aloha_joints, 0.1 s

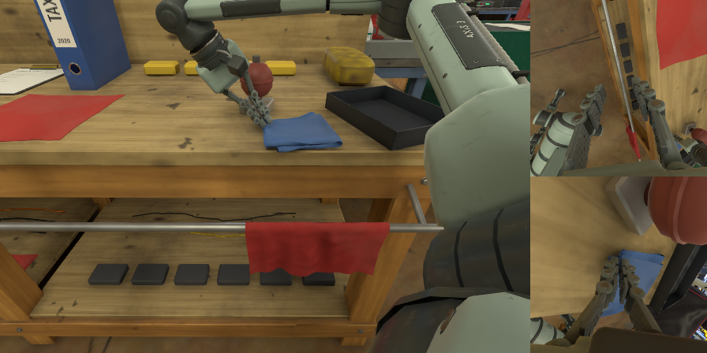R joints 122 51 -121 90 90 -115 54, 517 -438 882, -24 -52 -82, -35 -74 57, 2. L joints 134 26 -117 69 -50 80 -98, 651 103 1047, 25 -24 -94, 66 -67 35, 44. Torso joints 229. Camera 130 -62 1107, 58 -58 -57, -70 -71 0
[2.337, 0.450, -2.034, 1.205, -0.869, 1.398, -1.711, 0.38, 2.130, 0.897, -2.109, 1.570, 1.565, -2.002, 0.943, 0.02, 0.229]

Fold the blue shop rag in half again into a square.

[2.337, 0.449, -2.033, 1.203, -0.868, 1.399, -1.711, 0.38, 2.115, 0.892, -2.109, 1.522, 1.578, -2.013, 0.973, 0.03, 0.229]
